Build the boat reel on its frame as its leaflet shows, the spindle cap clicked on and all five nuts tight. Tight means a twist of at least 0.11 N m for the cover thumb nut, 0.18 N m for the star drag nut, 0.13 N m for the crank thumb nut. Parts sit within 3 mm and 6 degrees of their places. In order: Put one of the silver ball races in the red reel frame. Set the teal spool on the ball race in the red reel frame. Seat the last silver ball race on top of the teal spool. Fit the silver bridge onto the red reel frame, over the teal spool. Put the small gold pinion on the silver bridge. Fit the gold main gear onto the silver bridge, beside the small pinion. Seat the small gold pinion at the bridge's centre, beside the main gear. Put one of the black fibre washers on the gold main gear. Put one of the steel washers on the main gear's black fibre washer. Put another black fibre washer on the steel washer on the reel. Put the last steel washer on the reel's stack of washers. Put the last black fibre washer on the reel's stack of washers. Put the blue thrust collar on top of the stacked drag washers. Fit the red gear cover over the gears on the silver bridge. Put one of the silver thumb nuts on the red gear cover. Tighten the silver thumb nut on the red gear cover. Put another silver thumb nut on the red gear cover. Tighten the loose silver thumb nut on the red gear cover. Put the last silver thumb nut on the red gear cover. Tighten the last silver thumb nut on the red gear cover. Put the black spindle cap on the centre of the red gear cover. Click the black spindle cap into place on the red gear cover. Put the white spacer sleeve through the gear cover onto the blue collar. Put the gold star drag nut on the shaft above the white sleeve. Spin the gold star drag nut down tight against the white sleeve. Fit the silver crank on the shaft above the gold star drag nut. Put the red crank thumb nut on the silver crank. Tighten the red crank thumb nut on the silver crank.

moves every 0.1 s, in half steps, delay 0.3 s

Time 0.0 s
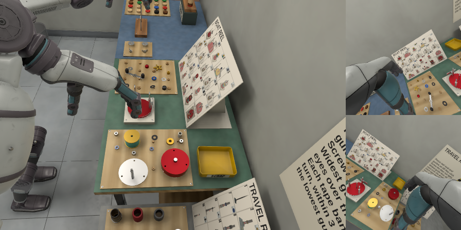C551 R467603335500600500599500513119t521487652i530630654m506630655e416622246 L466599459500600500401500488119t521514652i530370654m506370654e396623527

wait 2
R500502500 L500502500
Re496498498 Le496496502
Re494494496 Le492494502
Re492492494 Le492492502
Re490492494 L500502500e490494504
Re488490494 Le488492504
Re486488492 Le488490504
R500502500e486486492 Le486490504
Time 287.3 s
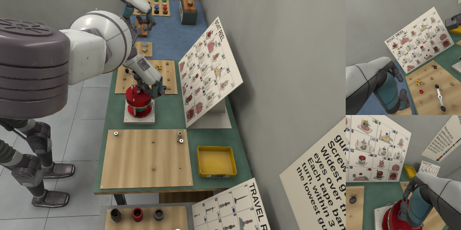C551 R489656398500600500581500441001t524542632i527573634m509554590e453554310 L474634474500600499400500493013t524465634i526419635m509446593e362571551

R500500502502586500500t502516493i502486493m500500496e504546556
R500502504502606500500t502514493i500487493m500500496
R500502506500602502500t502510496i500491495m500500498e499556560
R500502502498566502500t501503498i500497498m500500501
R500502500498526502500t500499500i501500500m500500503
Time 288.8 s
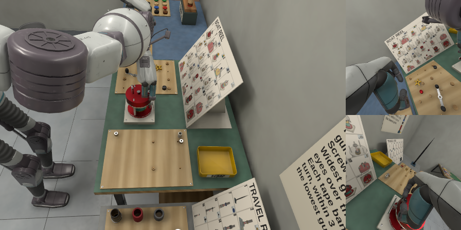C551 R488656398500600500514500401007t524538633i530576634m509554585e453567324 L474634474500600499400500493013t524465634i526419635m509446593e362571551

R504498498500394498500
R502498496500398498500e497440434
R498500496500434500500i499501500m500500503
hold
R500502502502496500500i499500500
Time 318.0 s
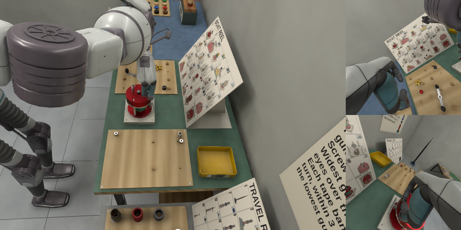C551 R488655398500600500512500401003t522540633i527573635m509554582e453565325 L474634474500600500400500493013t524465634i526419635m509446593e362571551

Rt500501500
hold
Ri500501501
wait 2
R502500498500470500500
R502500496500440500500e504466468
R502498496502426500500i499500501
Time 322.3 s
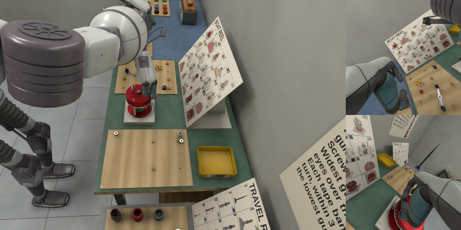C551 R488655398500600500525500403001t523543632i529572635m509556579e453562323 L474634474500600499400500493013t524465634i526419635m509446593e362571551

Rt500499500i501500500
Ri501501500
hold
Rt501499500i500502500
Rt501497500i500504500
Rt502495501i499507500m500499504
Rt502495500i498505500m500500507
Rt501497500i497503500m500500507
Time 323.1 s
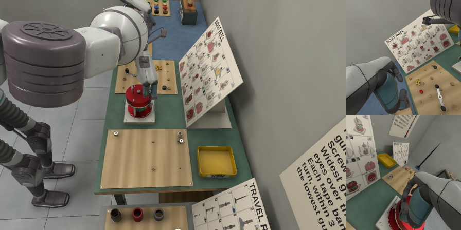C551 R488655398500600500525500403004t522540633i529573635m509556579e453562323 L474634474500600499400500493013t524465634i526419635m509446593e362571551

R500498500t500501500m500500508
R500488500m500499506
R500474500502498500500m500499506
R502464496502494500500
R504464490500488500500
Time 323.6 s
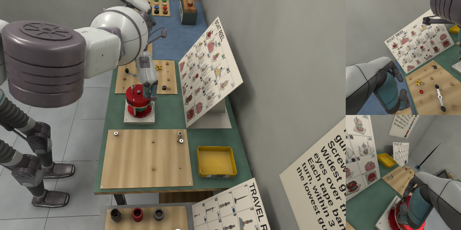C551 R488655398499600500525500403011t524535633i527579635m509555587e453562323 L474634474500600499400500493013t524465634i526419635m509446593e362571551

R508474486500478500500
R510488484500468500500t500499500e500468470
R510498480500462500500e500470466
R512500478500462500500e496474460
R512500476500462500500e494478458
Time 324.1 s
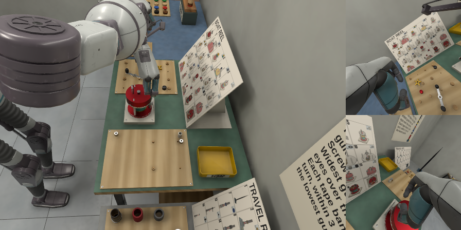C551 R489647396500600500534500406009t524537633i526579635m509554593e454557318 L474634474500600499400500493013t524465634i526419635m509446593e362571551

R514496476500462498500e492476456
R512500478500462500500e492478456
R512502478500464500500e490480454
R514500478502464500500e488480452
R514498478502462500500e486480450
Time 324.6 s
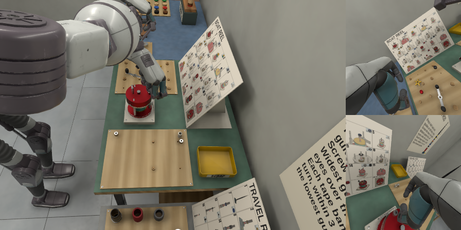C551 R493647391500600500565500424010t524536633i526579635m509554593e453550308 L474634474500600499400500493013t524465634i526419635m509446593e362571551

R512500476500462500500e486482448
R512500476502462498500e484484450
R512500476502462498500e482484448
R514500478502462500500e480486450
R512504480500462500500e480488454
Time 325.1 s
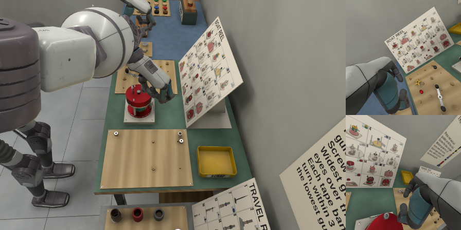C551 R496647385499600499587500450010t524536633i526579635m509554593e450545296 L474634474500600499400500493013t524465634i526419635m509446593e362571551

R514504480502464500500e480488456
R514506480502464500500e480490456
R514510480502462500500e480494458
R518510478502462500500e480494460
R522514474502464500500e480496464
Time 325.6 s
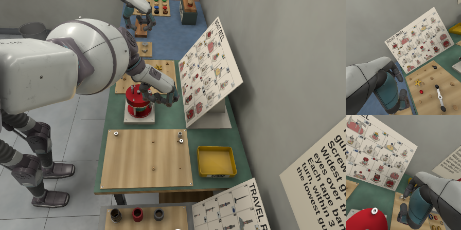C551 R499648380500600499599500483010t524536633i526579635m509554593e445541284 L474634474500600499400500493013t524465634i526419635m509446593e362571551

R526526472502464500500e484500470
R532534470502462500500
R534542470500462500500
R536544474500464500500e490530482
R534546474502464500500e490536486
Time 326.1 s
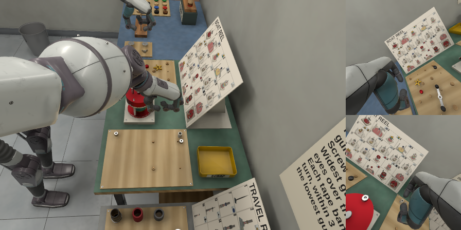C551 R504652374500600499598500518010t524536633i526579635m509554593e440539276 L474634474500600499400500493013t524465634i526419635m509446593e362571551

R532548472502462500500e494534492
R534542474502462500500e500524502
R532546476502464500500e508518516
R528538482502470500500e514504524
R524526486500478500500e516494526
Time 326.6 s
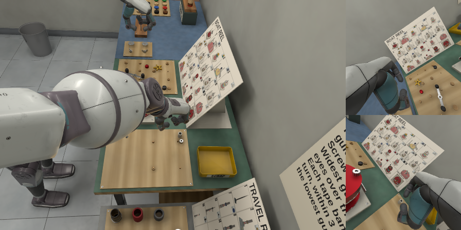C551 R513663367500600499586501551010t524536633i526579635m509554593e438544273 L475634474500600499400500493013t524465634i526419635m509446593e362571551

R518524488500482500500e512502522
R518520488500484498500e504518508
R518514490500486498500e492536494
R508516490500488500500e490544488
Re492522490
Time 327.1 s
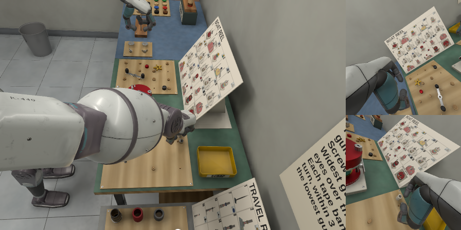C551 R519673362499600500570501571010t524536633i526579635m509554593e442546278 L474635474500600499400500493013t524465634i526419635m509446593e362571551

hold
hold
R502512504
R506522504
R508530504
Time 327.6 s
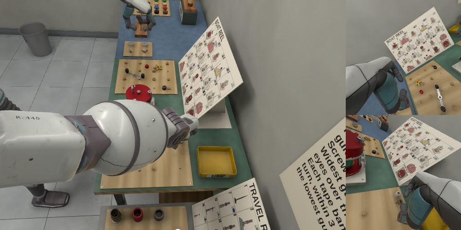C551 R522675360500600500564500577010t524536633i526579635m509554593e440553277 L474634474500600500400500493013t524465634i526419635m509446593e362571551

R508530504
R506526504
R500520502
R500508500
hold
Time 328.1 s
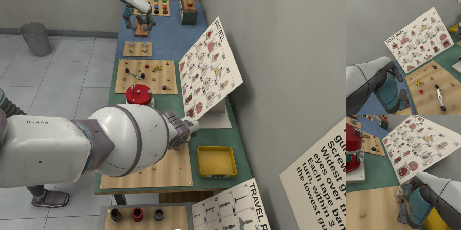C551 R523680361500600500564500577010t524536633i526579635m509554593e441558279 L474634474500600500400500493013t524465634i526419635m509446593e362571551

hold
Rt500502500i500499500
Rt500505500i500495500
hold
Rt500504500
Ri500496500
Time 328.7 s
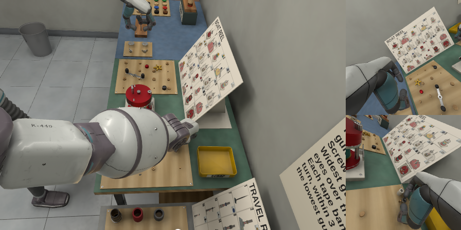C551 R523683362500600500564500577010t524536633i526579635m509554593e440561279 L474634474500600499400500493013t524465634i526419635m509446593e362571551

Rt500497500i500501500
Rt500499499i500499499m500500499
Rt501502498i501497499m500500496
Rt501506498i501495499
Rm500500496
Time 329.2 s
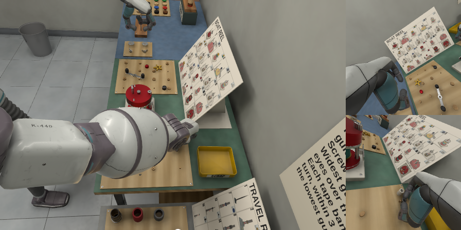C551 R523683361500600500564500577004t524540633i527574635m509554593e440561279 L474634474500600499400500493013t524465634i526419635m509446593e362571551

Ri500496499m500500496
Rm500500496
Rt500502500i500498500m500500496
R502498500t500501500m500500496
R500488500
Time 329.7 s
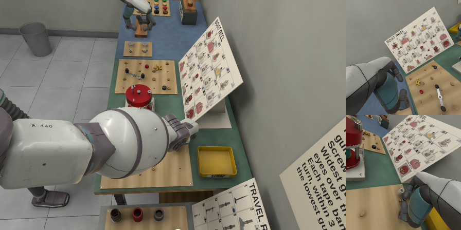C551 R523683361500600500564500577001t524542632i527572635m509554587e440561279 L474634474500600499400500493013t524465634i526419635m509446593e362571551

R498476502m500500499
R492456506500502500500m500500501e498464486
R480442512500504500500e492464474
R466426518500506500500e486456466
R458414522500508502500t500503499i501497498
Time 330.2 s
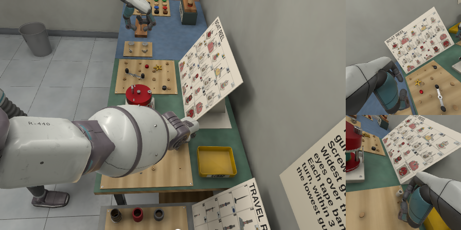C551 R523679362500600500564500576002t524541633i527573635m509554582e440558279 L475634474500600499400500493013t524465634i526419635m509446593e362571551

R454406528500510502500m500501498
R444414530500510502500t500504499i501496498m500501497
R432434539500510502500t500504498
R422454547500510502500t501505498m500500497
R412478551500508502500i500496498e488514482
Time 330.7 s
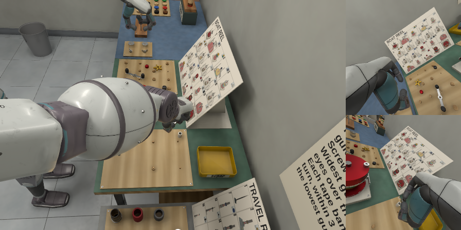C551 R513658367500600500570500572002t524541633i527572635m509555583e437546271 L474634474500600499400500493013t524465634i526419635m509446593e362571551

R408492553500508500500i501495498e492524490
R410500553500508500500e496528498
R416500549500508500500e500528504
R430502541500506502500e502524506
R444504530500504502500e504522508
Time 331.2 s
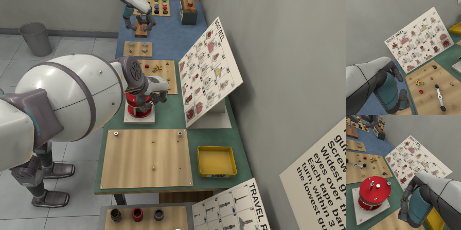C551 R491649379500600500576500565001t524542633i527572635m509555579e433547264 L474634474500600499400500493013t524465634i526419635m509446593e362571551

R466504520e504514506
R482512510500502500500e502512506
R494510504
Rt501503499i500497499
Rt501502500i500498500m500500502
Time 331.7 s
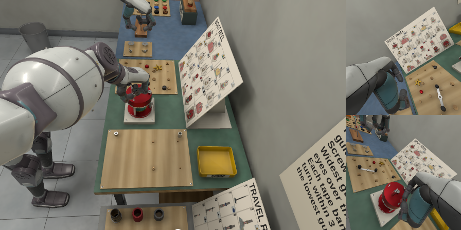C551 R477650388500600500579500562001t524542633i528572635m509555579e433553265 L474634474500600499400500493013t524465634i526419635m509446593e362571551

Ri500498499m500500503
R502500498m500500504
R502504496
R502508494
R500512496
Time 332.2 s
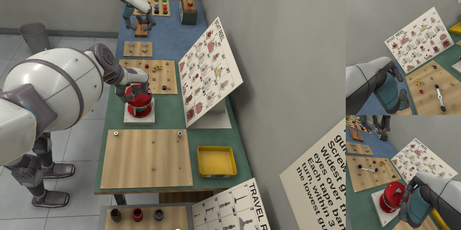C551 R476651388500600500579500561002t524541633i527572635m509555581e433554266 L474634474500600499400500493013t524465634i526419635m509446593e362571551

R500516498
R500516500
R500512500
Rt500503499
hold
